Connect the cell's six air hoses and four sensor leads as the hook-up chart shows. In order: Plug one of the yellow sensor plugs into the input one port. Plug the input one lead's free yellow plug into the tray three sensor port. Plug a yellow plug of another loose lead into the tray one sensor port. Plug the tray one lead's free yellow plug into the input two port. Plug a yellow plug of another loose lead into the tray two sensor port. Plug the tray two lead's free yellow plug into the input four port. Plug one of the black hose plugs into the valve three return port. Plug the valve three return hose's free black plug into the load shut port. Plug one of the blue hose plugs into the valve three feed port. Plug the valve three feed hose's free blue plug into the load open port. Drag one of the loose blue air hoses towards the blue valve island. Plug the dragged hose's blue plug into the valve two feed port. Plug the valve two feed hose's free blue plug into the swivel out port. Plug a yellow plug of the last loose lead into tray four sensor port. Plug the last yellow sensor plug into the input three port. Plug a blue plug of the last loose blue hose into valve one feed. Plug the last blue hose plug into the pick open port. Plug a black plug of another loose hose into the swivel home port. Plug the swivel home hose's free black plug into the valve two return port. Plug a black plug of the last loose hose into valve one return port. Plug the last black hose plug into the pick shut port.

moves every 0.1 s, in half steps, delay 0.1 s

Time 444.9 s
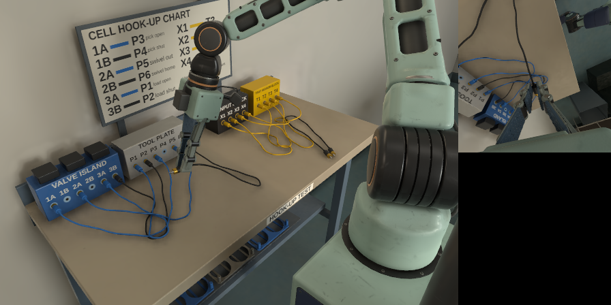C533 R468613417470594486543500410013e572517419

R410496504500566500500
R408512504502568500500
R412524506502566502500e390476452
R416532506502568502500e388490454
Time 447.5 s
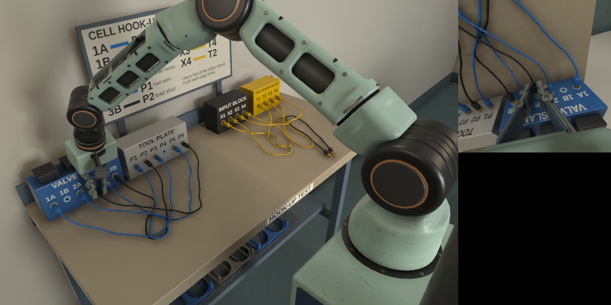C533 R410641427477594525428501431013e500529400

R488500512
R486500514
R484500516
R484498518
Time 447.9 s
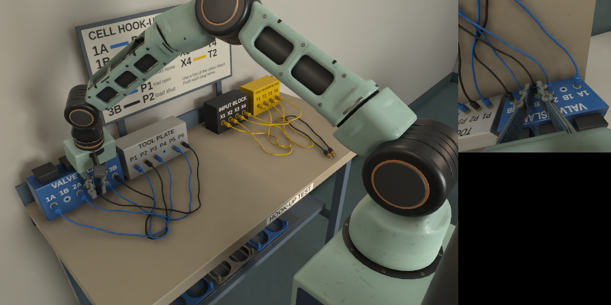C533 R409641428478594525428501431013e499531400

R482496520
R480496520
R482498518
R482498518
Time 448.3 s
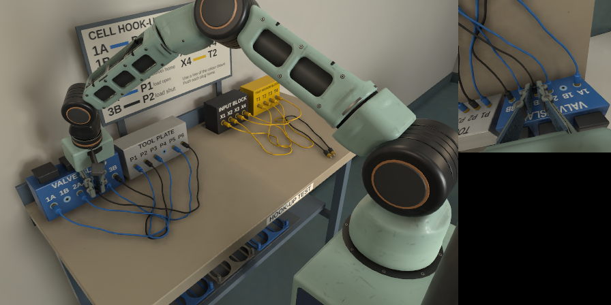C533 R408641429479595524428501431012e499532401

R482498520
R480498522
R478500524
R476500524
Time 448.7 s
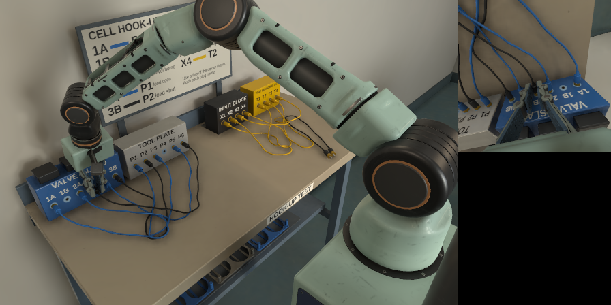C533 R408641429479595524428502431013e498533401

R478500524
R478498524
R478498524
R478498524
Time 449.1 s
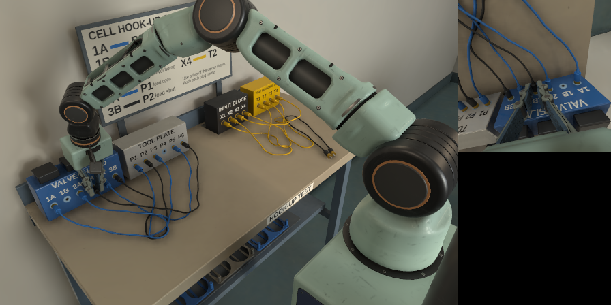C533 R407641430479595524428502431013e498534401

R482498520
hold
R484500518
hold
hold
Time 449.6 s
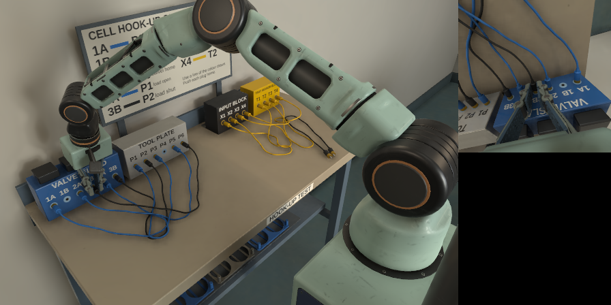C533 R406641431479595524428501431013e498535401

R498504502500500500500
hold
hold
hold
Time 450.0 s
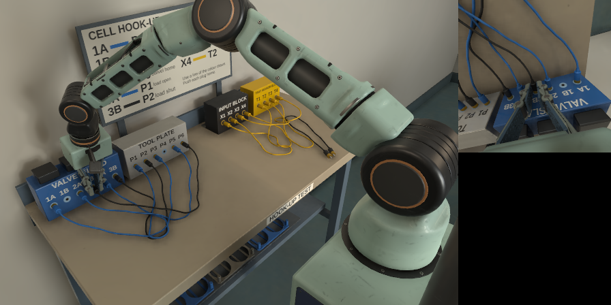C533 R406641431479595524428501431013e498534401

R500502500
hold
hold
hold
R500502500500500500512
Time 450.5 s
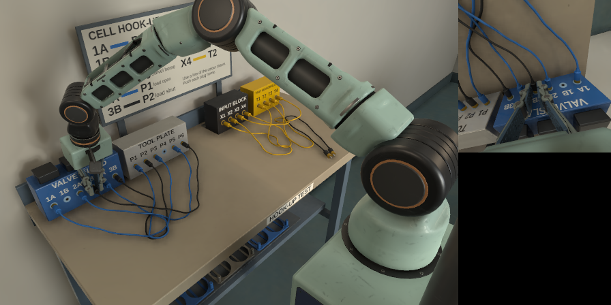C533 R406641431479595524428501431013e498534401

hold
hold
hold
R500498500
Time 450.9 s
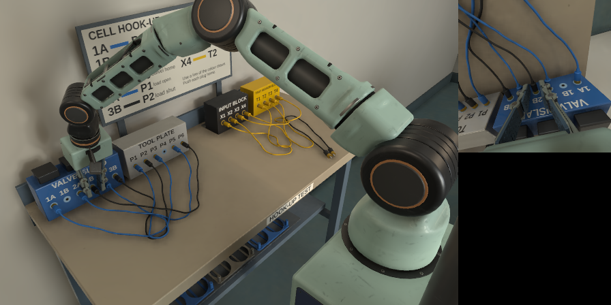C533 R406641431479595524428501431025e498534401

R498484504502500504500
R498466506504500504500
R520450506502498502500
R550442506500496500503
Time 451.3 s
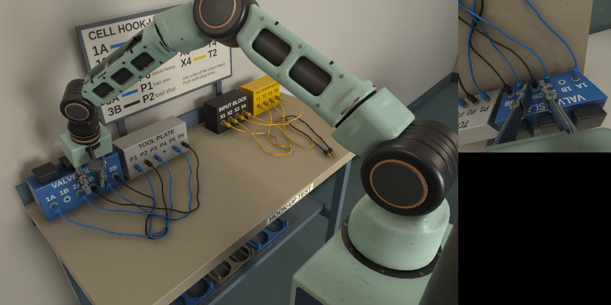C533 R406638431477594525428501431025e499531401

R584454514500488500500
R608472524500476500500
R616490534500462498500e608452542
R620500538500450498500e620472554
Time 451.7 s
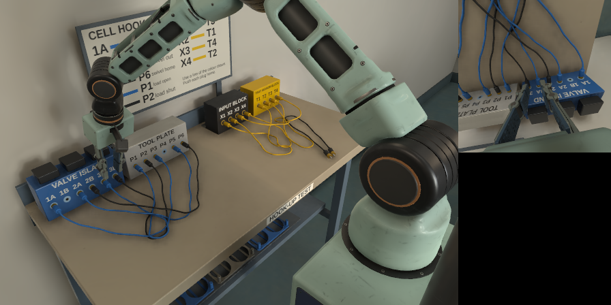C533 R423628434474594524435501424028e514516403

R620504538500444498500e628490560
R618504538500442500500
R616504538500440500500
R618504540500438498500
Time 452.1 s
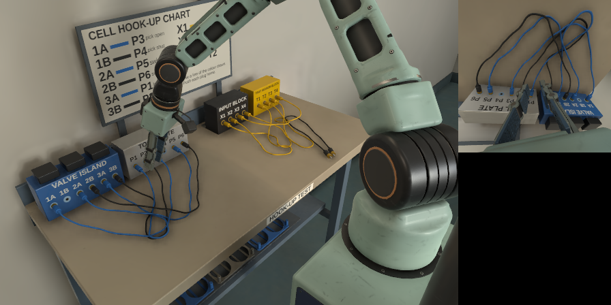C533 R449628442467594513470503405028e542513414

R620504540500440498500
R618504538498440500500e636564538
R618504538498440500500e628574530
R620504540500440500500e610572518
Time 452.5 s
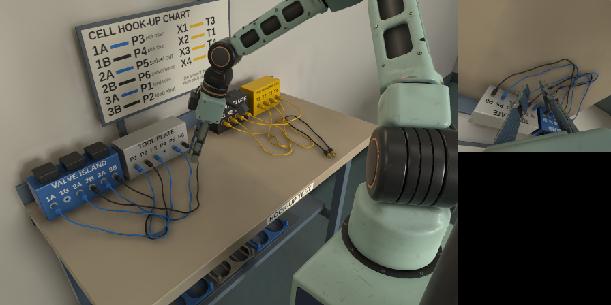C533 R475629450466594498515504401028e572522424

R618504538500440500500e590564508
R620504540500440498500e574558504
R622506540500440498500
R618506540500440498500
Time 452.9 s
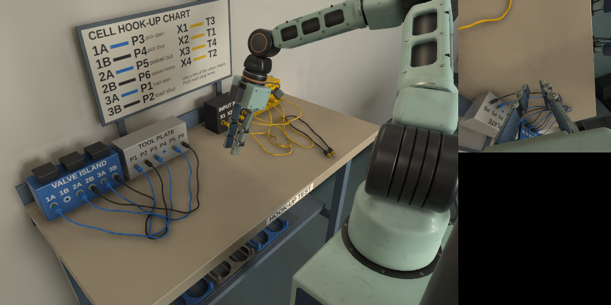C533 R502629459470594484557504418028e593536425

R622506540500440498500
R622506540500440498500
R620506540500440498500e518534502
R622506542500440496500e512532504
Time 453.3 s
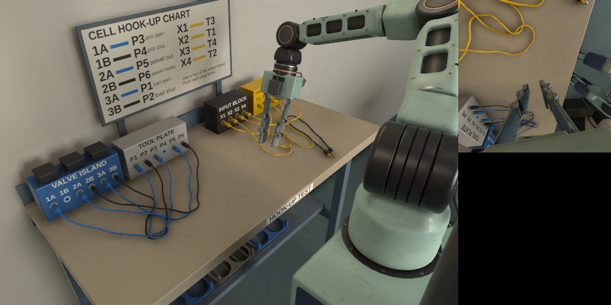C533 R528630467480594473587504450028e601544425

R622506540502442496500e510522502
R620506540502444496500e508518502
R612508536500454496500
R602514534500464498500
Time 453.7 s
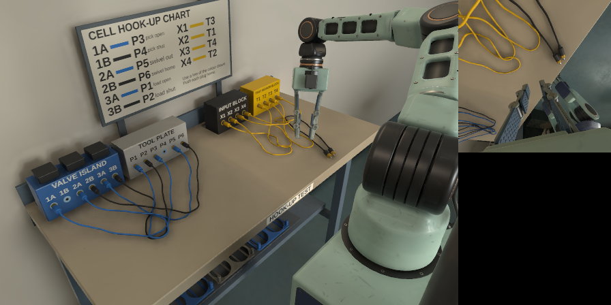C533 R555631476495595468600503492028e605550425

R582520528502476498500
R564528522502488498500
R538532514500494498500
R516530508
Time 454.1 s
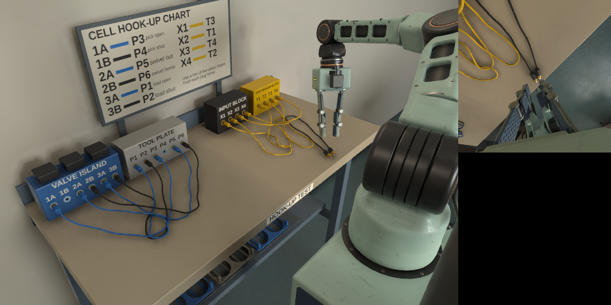C533 R573635481501595468599502511028e607553425

R502518502
R500508500
hold
hold
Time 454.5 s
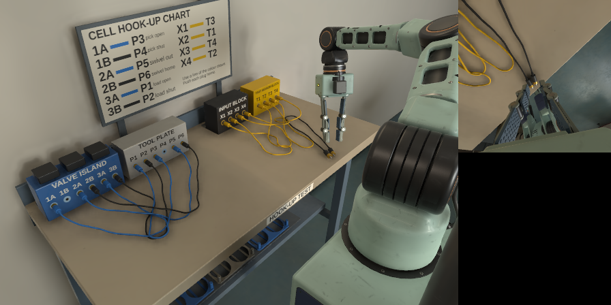C533 R575639482502595467599502512028e606555426

R498502512506500500493
R496506524514500500500e510502494
R496514534524502500500
R498522536528502502500
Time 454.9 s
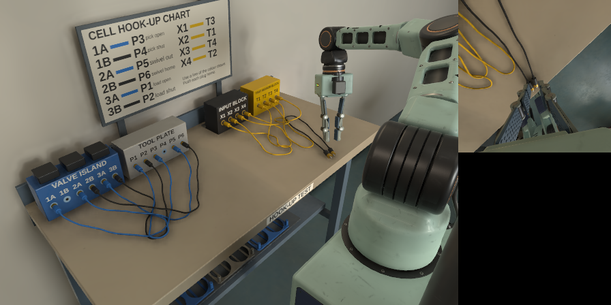C533 R575640485503596472599501512021e607555425

R498524530522502502500
R498526522512502500500
R498528514506500500500
R498522504
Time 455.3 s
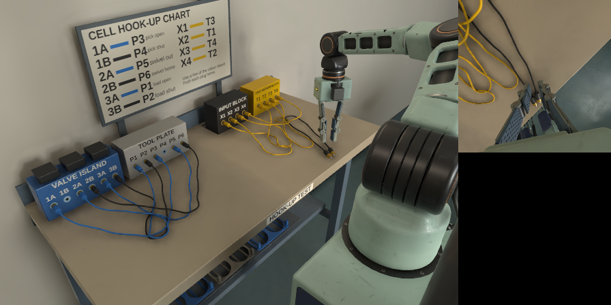C533 R574645491502599487599499511021e610556423

R500512494
R502504488
R502500482
R504500474
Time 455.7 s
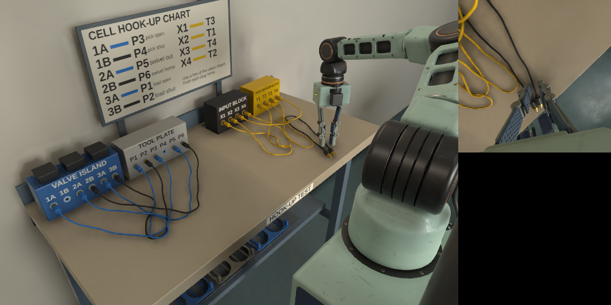C533 R574649491502599488599499511021e611556423

R504500470
R504498472
R502500480
R500502486e510502492
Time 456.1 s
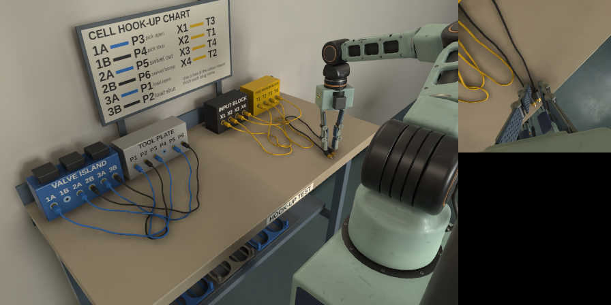C533 R575648485502599489599499511021e615554420

Re506506496
hold
R500500500
hold
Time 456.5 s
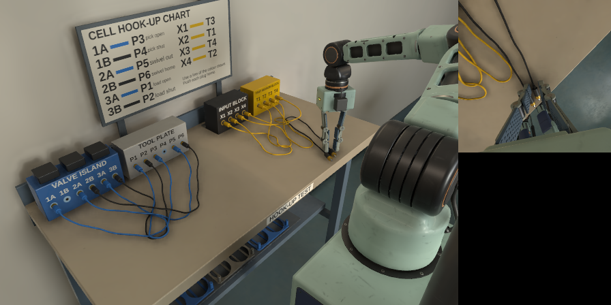C533 R575649483502599489599499511021e616554419

hold
R500500500500500500479
hold
hold
